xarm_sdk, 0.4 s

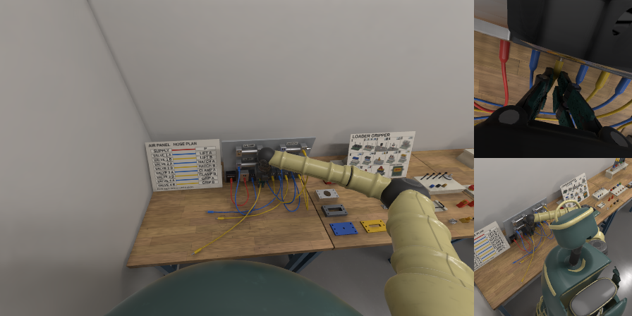R 712 -71 86, 12 2 -99, 17 -98 0, 12. Head 6 43. Camera 131 7 811, 73 7 -68, 10 -100 0
arm.set_servo_cartesian([712.4, -71.2, 86.1, -180.0, -6.8, 9.9])
arm.set_gripper_position(88)
head.move(5.6, 43.0)

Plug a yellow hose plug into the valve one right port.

arm.set_servo_cartesian([721.2, -70.7, 85.0, -180.0, -7.3, 9.9])
arm.set_gripper_position(0)
head.move(5.5, 42.9)
